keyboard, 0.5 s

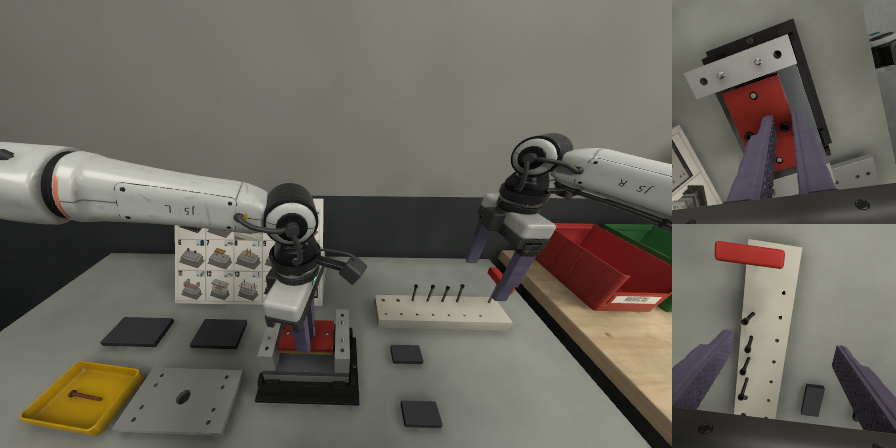R 327 348 364, 0 100 0, -3 0 -100, 102. L -55 389 243, 0 100 0, -22 0 -98, 17. Base. Camera 526, 0 51 86, 100 0 0

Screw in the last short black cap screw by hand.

L> w1 q2 x17
